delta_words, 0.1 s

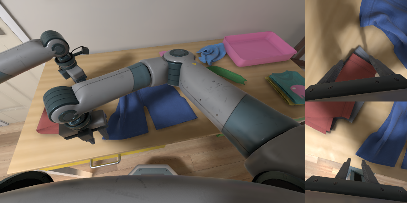R -211 532 167, 0 100 0, 94 0 33, 44. L -340 544 419, 0 100 -2, 75 -1 -66, 105. Base. Head 0 57. Camera 1357, 0 84 54, 100 0 0

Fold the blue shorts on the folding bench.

R right 0 L left 31 away 18 ccw 11 open 3 B500500500
